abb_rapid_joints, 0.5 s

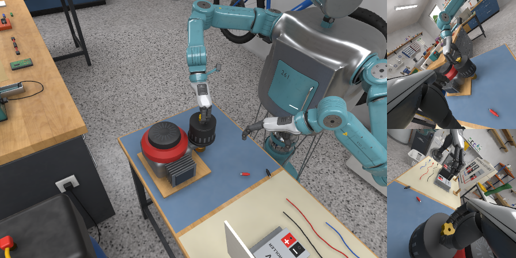R joints 105 36 -102 94 104 -46 -13, 530 -80 206, 0 0 -100, 41 91 0, 27, tips 16 23 125, 21 67 126, 4 65 127. L joints 57 47 -32 121 75 -81 3, 462 161 253, 6 -8 -99, -59 80 -10, 96, tips 15 21 118, 21 -115 119, 4 -116 120. Torso joints 307. Base. Camera 965 437 846, -42 -55 -72, -82 57 4
T_ROB_R: MoveAbsJ [104.9,36.3,-101.7,93.7,103.7,-46.0,-13.0], vmax, fine, tool0;
T_ROB_R: g_MoveTo 27.5;
T_ROB_R: Set_thumb [16.1,23.4,125.3];
T_ROB_R: Set_index [20.8,66.5,126.2];
T_ROB_R: Set_middle [3.9,65.3,126.6];
T_ROB_L: MoveAbsJ [57.1,46.7,-32.4,121.1,75.2,-81.5,3.0], vmax, fine, tool0;
T_ROB_L: g_MoveTo 96.0;
T_ROB_L: Set_thumb [14.9,20.7,118.2];
T_ROB_L: Set_index [21.3,-115.0,119.1];
T_ROB_L: Set_middle [3.7,-115.6,120.2];
Set_torso [306.8];
Set_base [0.0,0.0,0.0];

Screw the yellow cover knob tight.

T_ROB_R: MoveAbsJ [112.9,32.8,-111.6,107.1,66.3,-51.7,61.5], vmax, fine, tool0;
T_ROB_R: g_MoveTo 11.7;
T_ROB_R: Set_thumb [16.2,38.6,120.9];
T_ROB_R: Set_index [20.3,57.5,123.4];
T_ROB_R: Set_middle [4.8,60.4,123.6];
T_ROB_L: MoveAbsJ [56.4,46.7,-32.6,120.9,74.8,-80.9,2.6], vmax, fine, tool0;
T_ROB_L: Set_thumb [14.9,20.1,118.3];
T_ROB_L: Set_index [21.4,-114.6,118.4];
T_ROB_L: Set_middle [3.8,-115.6,120.2];
Set_torso [311.0];
Set_base [-0.1,0.1,0.0];
